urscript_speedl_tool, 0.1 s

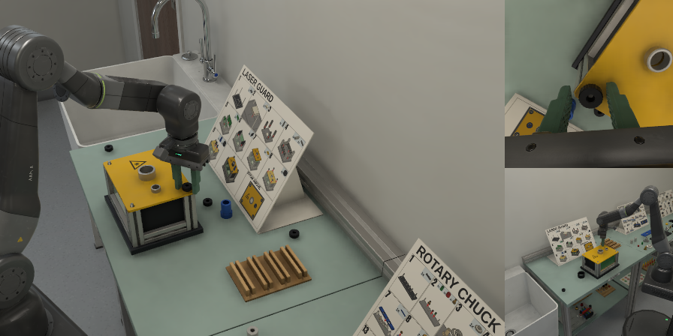R -169 897 1224, 0 100 0, -91 0 42, 38. Base. Camera 1923, -1 57 82, 100 1 0

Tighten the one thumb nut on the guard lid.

speedl(in_tool([-0.004, 0.003, 0.003, 0.00, 0.00, 0.00]), a=5)
rq_move(168)
set_base([0.000, 0.000, 0.00])
